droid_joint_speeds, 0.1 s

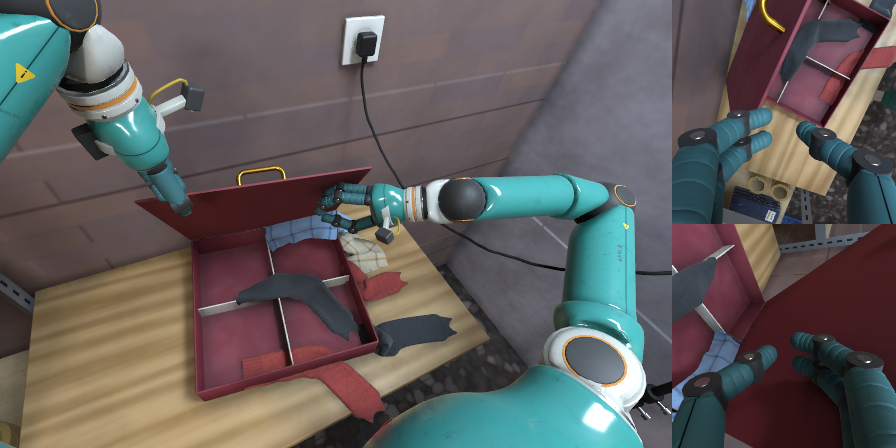R joints 106 85 -53 135 66 -37 43, 511 -40 1001, 56 74 -38, 23 30 92, 12, tips 0 -15 145, 12 14 146, -12 14 147. L joints 163 72 -88 81 -57 107 -116, 501 191 1134, 12 -13 -98, -97 -24 -8, 21, tips 0 20 145, 12 -18 147, -12 -18 147. Torso joints 308. Base. Camera 149 163 1447, 56 -35 -75, -44 -89 8

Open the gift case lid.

[0.10, -0.04, -0.02, -0.23, 0.30, 0.01, -0.30, 0.90, 0.000, 0.000, 0.000, 0.000, 0.000, 0.000, 0.000, 0.000, 0.000, -0.07, 0.18, 0.00, 0.29, -0.06, -0.21, 0.31, 0.82, 0.000, 0.000, 0.000, 0.000, -0.012, -0.001, 0.000, -0.018, -0.001, 0.000, 0.000, 0.000, 0.00]
